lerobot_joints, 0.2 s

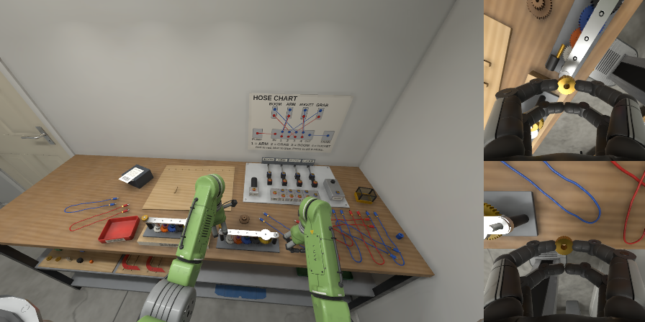R joints 3 -30 69 71 124 143 -148, 432 -213 78, 1 0 -100, -1 -100 0, 19, tips 19 -17 131, 18 18 131, -18 8 127, -18 -8 127. L joints -11 -10 61 67 109 161 146, 483 116 120, 0 0 -100, -90 -43 0, 19, tips 18 20 130, 18 -15 131, -18 -7 127, -18 7 127. Torso joints 782. Base. Camera 118 2 780, 77 3 -63, 3 -100 0
{"right_j1.pos": 2.6, "right_j2.pos": -29.7, "right_j3.pos": 69.2, "right_j4.pos": 71.3, "right_j5.pos": 123.9, "right_j6.pos": 142.8, "right_j7.pos": -148.3, "right_grip.pos": 15, "right_thumb_x.pos": 19.0, "right_thumb_y.pos": -17.4, "right_thumb_z.pos": 130.5, "right_index_x.pos": 18.4, "right_index_y.pos": 17.6, "right_index_z.pos": 130.6, "right_middle_x.pos": -18.4, "right_middle_y.pos": 7.9, "right_middle_z.pos": 126.7, "right_ring_x.pos": -18.4, "right_ring_y.pos": -7.9, "right_ring_z.pos": 126.8, "left_j1.pos": -11.4, "left_j2.pos": -10.4, "left_j3.pos": 60.7, "left_j4.pos": 67.0, "left_j5.pos": 109.0, "left_j6.pos": 160.6, "left_j7.pos": 145.6, "left_grip.pos": 15, "left_thumb_x.pos": 18.2, "left_thumb_y.pos": 20.1, "left_thumb_z.pos": 130.5, "left_index_x.pos": 18.4, "left_index_y.pos": -14.9, "left_index_z.pos": 130.7, "left_middle_x.pos": -18.4, "left_middle_y.pos": -6.9, "left_middle_z.pos": 127.3, "left_ring_x.pos": -18.4, "left_ring_y.pos": 6.9, "left_ring_z.pos": 127.3, "t1.pos": 782.2, "forward.pos": 0.0, "left.pos": 0.0, "turn_left.pos": 0.0}

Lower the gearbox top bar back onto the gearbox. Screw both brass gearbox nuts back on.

{"right_j1.pos": -2.1, "right_j2.pos": -28.7, "right_j3.pos": 75.4, "right_j4.pos": 65.6, "right_j5.pos": 121.6, "right_j6.pos": 145.9, "right_j7.pos": -158.6, "right_grip.pos": 3, "right_thumb_x.pos": 18.9, "right_thumb_y.pos": -11.7, "right_thumb_z.pos": 127.5, "right_index_x.pos": 18.4, "right_index_y.pos": 8.2, "right_index_z.pos": 126.6, "right_middle_x.pos": -18.4, "right_middle_y.pos": 7.7, "right_middle_z.pos": 126.7, "right_ring_x.pos": -18.4, "right_ring_y.pos": -7.7, "right_ring_z.pos": 126.8, "left_j1.pos": -10.7, "left_j2.pos": -9.4, "left_j3.pos": 56.0, "left_j4.pos": 70.3, "left_j5.pos": 110.1, "left_j6.pos": 159.2, "left_j7.pos": 149.2, "left_grip.pos": 3, "left_thumb_x.pos": 18.3, "left_thumb_y.pos": 14.0, "left_thumb_z.pos": 127.6, "left_index_x.pos": 18.4, "left_index_y.pos": -5.8, "left_index_z.pos": 126.3, "left_middle_x.pos": -18.4, "left_middle_y.pos": -5.0, "left_middle_z.pos": 126.1, "left_ring_x.pos": -18.4, "left_ring_y.pos": 5.0, "left_ring_z.pos": 126.2, "t1.pos": 782.0, "forward.pos": 0.0, "left.pos": 0.1, "turn_left.pos": 0.0}
